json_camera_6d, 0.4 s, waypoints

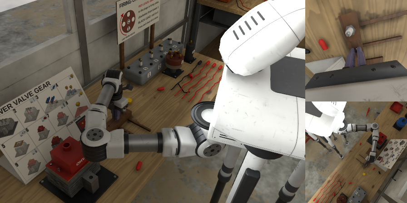R -172 70 1299, -5 76 65, 83 39 -40, 9. Base. Camera 957, 5 -76 -64
{"arm": {"position": [-0.172, 0.070, 1.299], "rotation": [0.558, -0.515, 0.650, 0.828, 0.394, -0.398], "gripper": 0.009}, "base": [0.000, 0.000, 0.000]}

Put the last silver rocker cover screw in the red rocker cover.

{"arm": {"position": [-0.178, 0.052, 1.256], "rotation": [0.557, -0.517, 0.651, 0.829, 0.393, -0.397], "gripper": 0.000}, "base": [0.000, 0.000, 0.000]}
